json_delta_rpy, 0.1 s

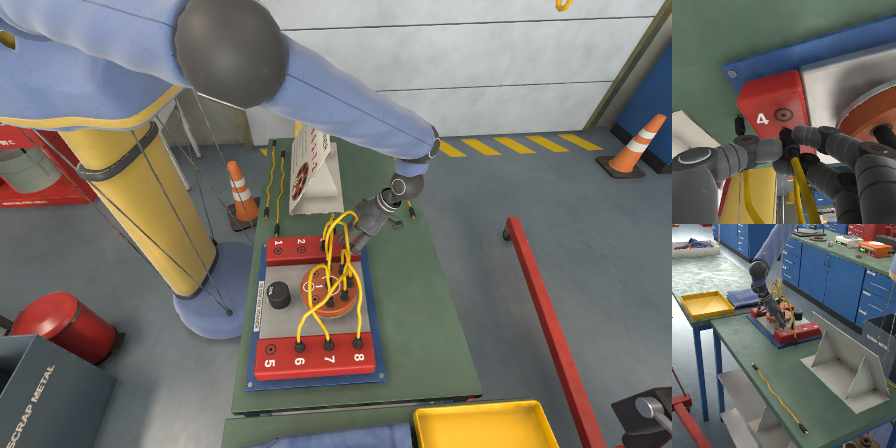R 709 -227 104, -52 0 -85, -7 -100 4, 0, tips 0 -12 159, 15 17 164, -15 -1 157. Base. Camera 793 -788 808, -13 65 -75, 98 18 -1

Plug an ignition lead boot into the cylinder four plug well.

{"arm": {"position": {"x": 0.8, "y": 0.3, "z": -2.3}, "rotation": {"roll": -1.8, "pitch": -4.0, "yaw": 0.1}}}
